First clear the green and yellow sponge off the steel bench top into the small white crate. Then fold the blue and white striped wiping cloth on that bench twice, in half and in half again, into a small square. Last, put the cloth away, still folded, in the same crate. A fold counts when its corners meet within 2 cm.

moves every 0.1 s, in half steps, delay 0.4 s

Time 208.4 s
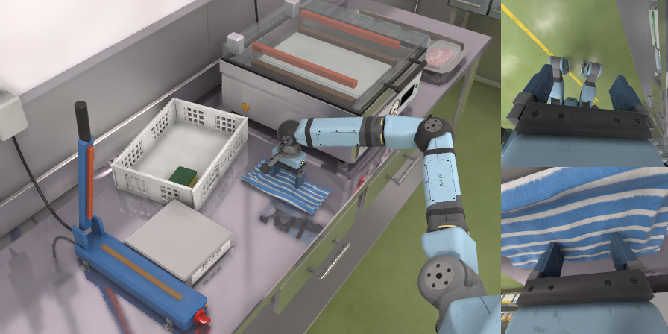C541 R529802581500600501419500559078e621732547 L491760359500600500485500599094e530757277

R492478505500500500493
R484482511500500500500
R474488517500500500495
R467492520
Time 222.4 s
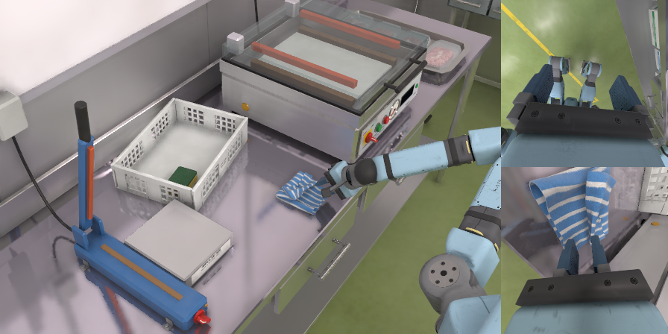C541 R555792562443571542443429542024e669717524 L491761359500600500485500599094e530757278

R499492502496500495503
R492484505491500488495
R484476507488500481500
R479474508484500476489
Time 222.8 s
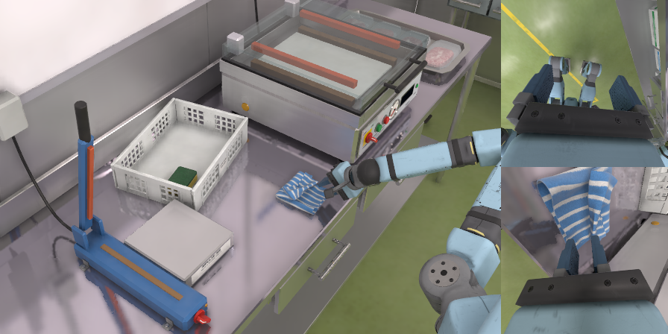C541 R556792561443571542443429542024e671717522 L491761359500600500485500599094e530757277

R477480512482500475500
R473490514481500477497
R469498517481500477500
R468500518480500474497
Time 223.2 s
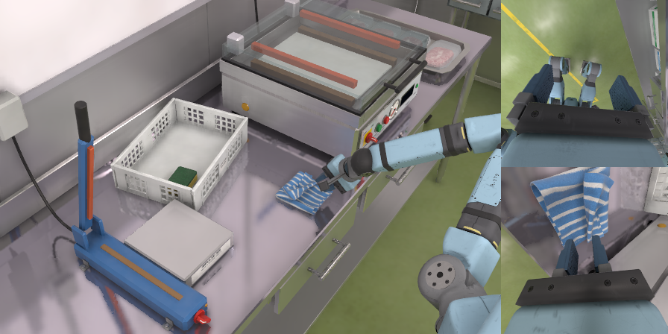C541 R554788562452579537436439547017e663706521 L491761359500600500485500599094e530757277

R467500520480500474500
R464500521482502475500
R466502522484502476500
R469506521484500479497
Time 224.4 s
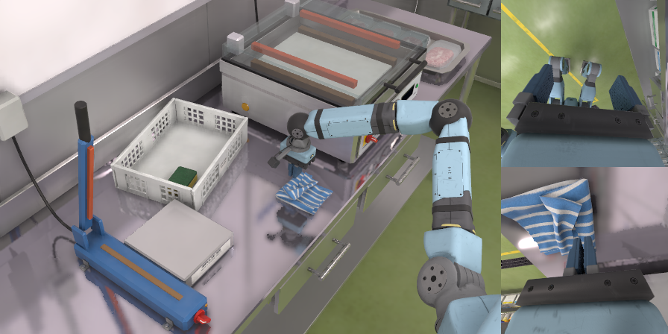C541 R534790574499600501420498559004e625713540 L490761359500600500485500599094e530757277

hold
R500504500
R500508500499500497500
R500516500498500496500
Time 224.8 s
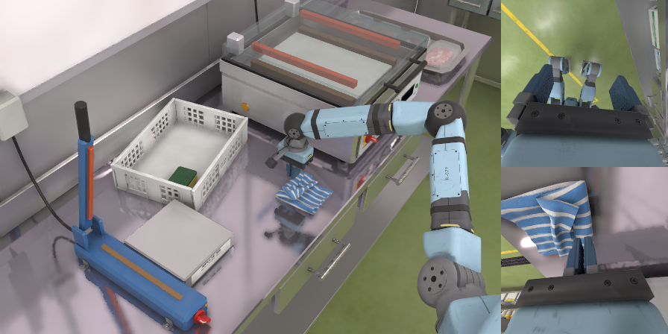C541 R533791574500600500420500559004e623715541 L491760359500600500485500599094e530757277

R500520500498500496500
R500520500498500496500
R500522500498500496500
R500522500498500496500
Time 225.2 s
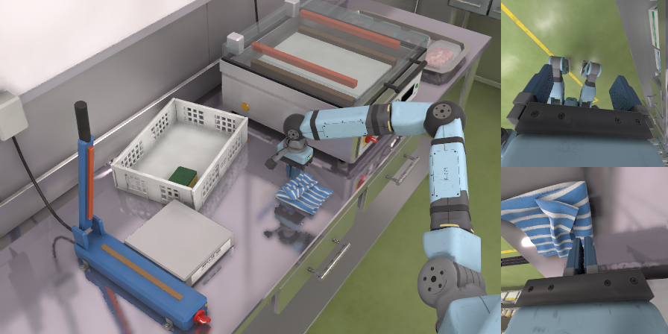C541 R533793574501600500420501559004e622715541 L491760359500600500485500599094e530757277

R500520500498500496500
R500516500498500496500
R498512499
R498506499498500499497
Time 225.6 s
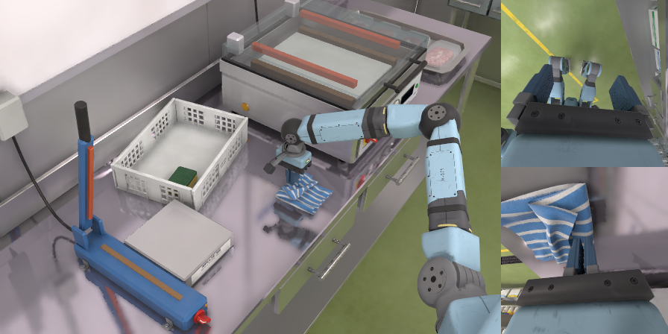C541 R533798574504600498420505559004e620717543 L491761359500600500485500599094e530757277

hold
hold
R500502500500500500507
hold
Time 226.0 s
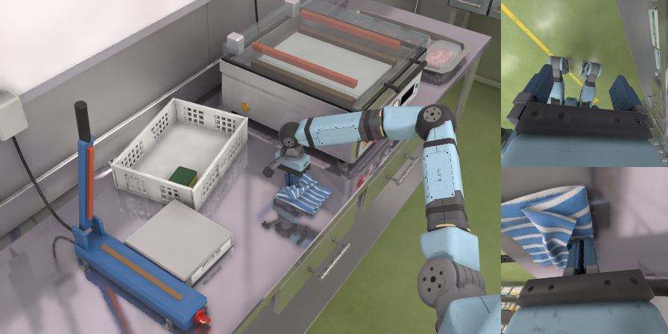C541 R533801574506600496420508559004e618719543 L491761359500600500485500599094e530757277

hold
R500500500500500500497
hold
hold
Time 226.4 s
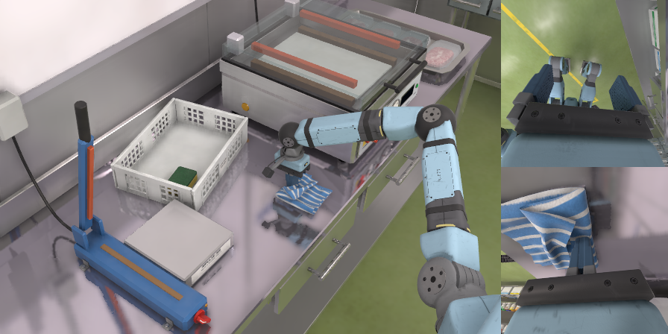C541 R533801574507600496420508559001e618719544 L491761359500600500485500599094e530757277

R500500500500500500507
R500502500
hold
R500504500500500500497
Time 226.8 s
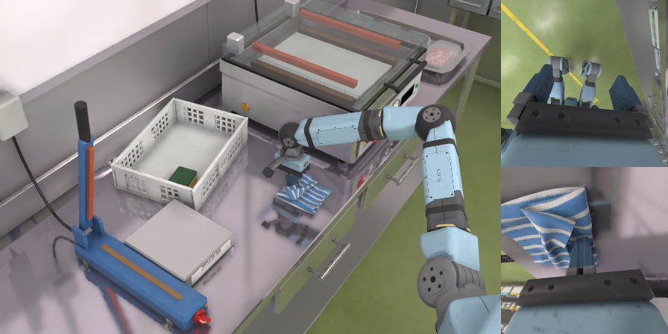C541 R533801574507600496420508559000e618719544 L491761359500600500485500599094e530757277

R500506500
hold
R500502500500500500507
hold
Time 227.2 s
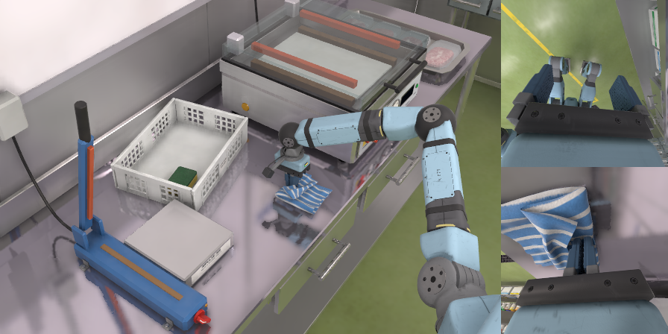C541 R533801574507600496420508559004e618719544 L491761359500600500485500599094e530757277

hold
R500500500500500500497
hold
hold
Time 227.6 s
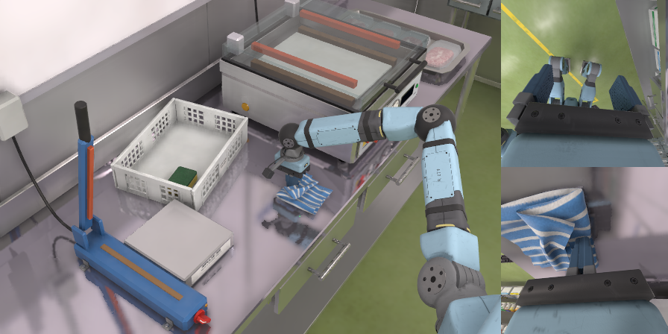C541 R533802574507600496420508559003e618719544 L491761359500600500485500599094e530757277

R500502500500500500507
hold
hold
R499500502500500500497
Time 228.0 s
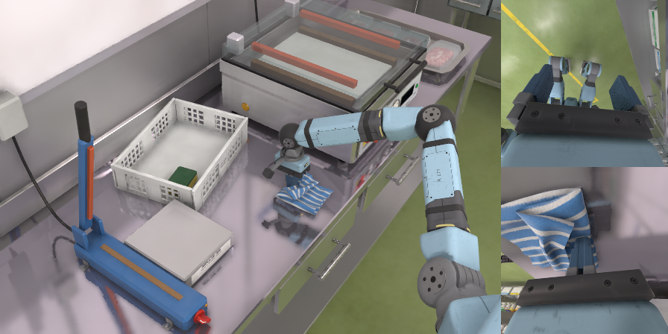C541 R533802574507600496420508559000e618719544 L491761359500600500485500599094e530757277

hold
R500502500
R501502498500500500510
hold
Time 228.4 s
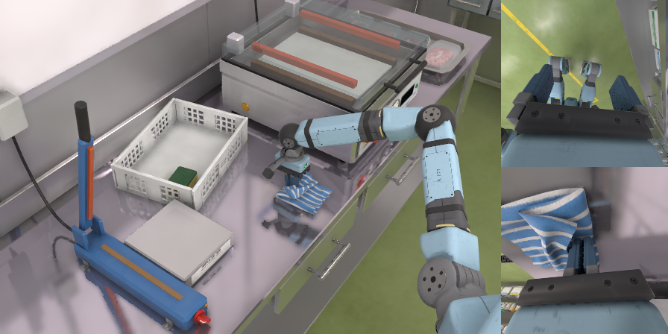C541 R533802574506600496420508559004e618719544 L491761359500600500485500599094e530757277

R503500499499498502517
R504500498
R508502495500500500507
R508502495
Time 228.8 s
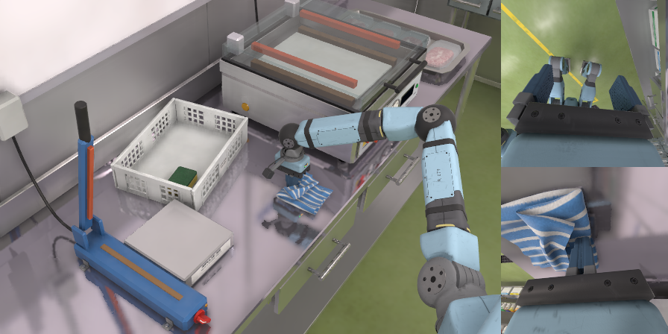C541 R533802574506600496420508559009e618719544 L491761359500600500485500599094e530757277

R508502495500500500508
R506504494
R506504494500500500507
R508504495
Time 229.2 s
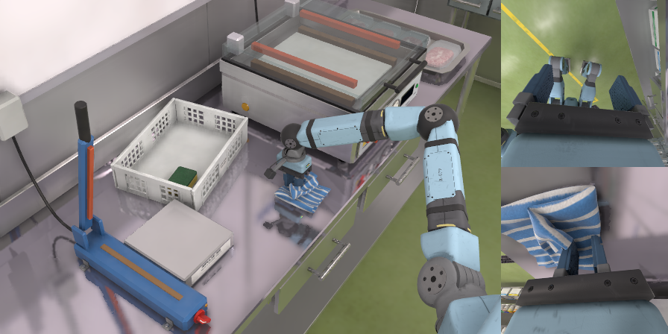C541 R534801573506600496419507559024e619719543 L491761359500600500485500599094e530757277

R507504497502500501508
R508504495
R508504495500500500500
R504504498
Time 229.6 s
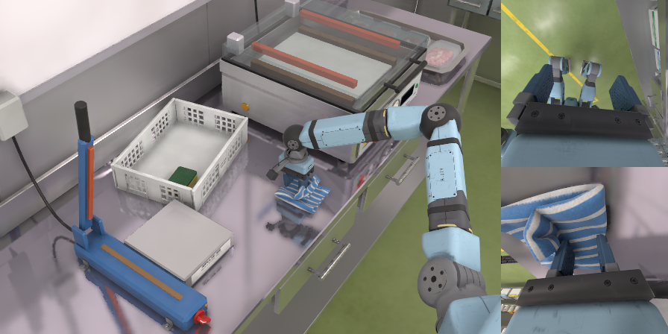C541 R536801572505600496419507559039e620718543 L491760359500600500485500599094e530757277

hold
hold
R500504500500500500507
R503504499
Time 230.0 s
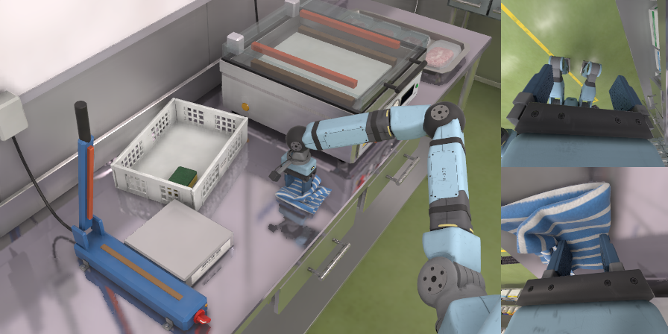C541 R537801571504600497419505559047e622716542 L491761359500600500485500599094e530757277

R505504496500500500515
R506504494
R506504494498502499507
R508504495
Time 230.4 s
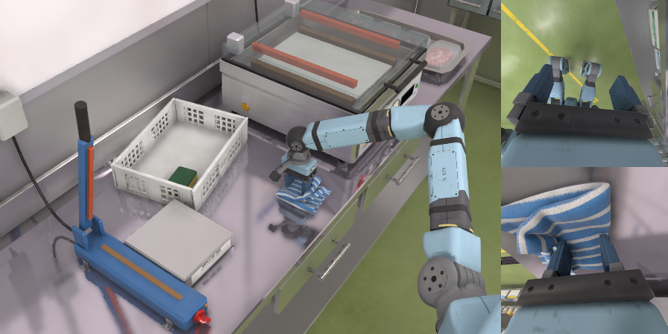C541 R537802571504600497419505559047e622716542 L491761359500600500485500599094e530757277

R507504497500500500508
R508504495
R508504495500500500507
R508504495
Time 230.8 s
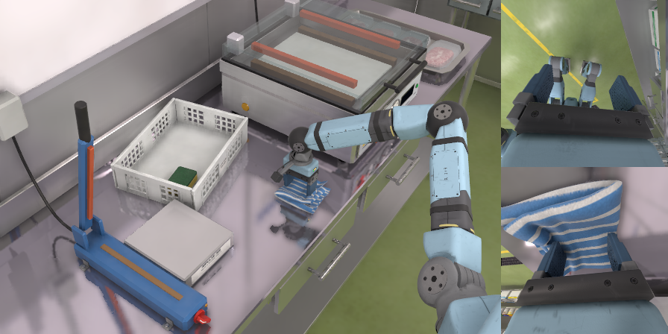C541 R539801570503600497420504560069e623715541 L491761359500600500485500599094e530757277

R508504495499500497506
R506504494
R505504496500500500503
R505504496
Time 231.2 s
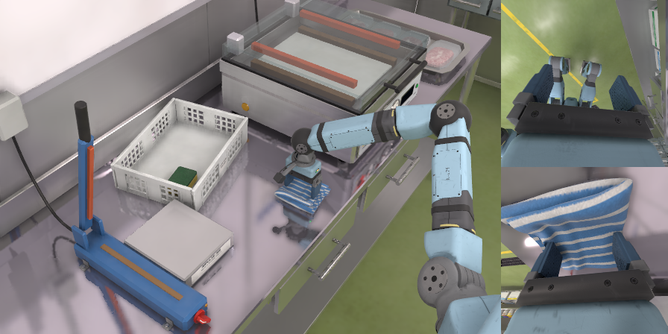C541 R540801569502600498420503559084e625714541 L491761359500600500485500599094e530757277

R504504498
R503504499
hold
hold
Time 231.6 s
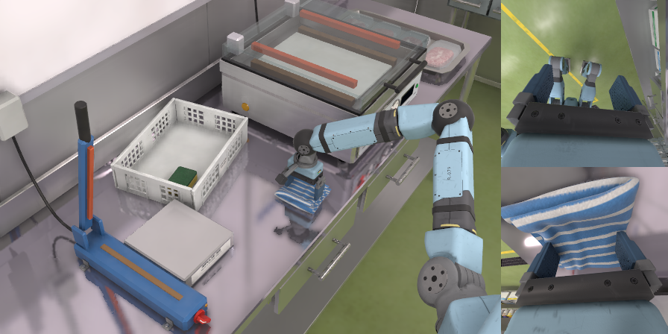C541 R541801568502600498420503560094e626713540 L491761359500600500485500599094e530757277

R500494500
R500484500498500499497
R500472500
R502464501500500500490
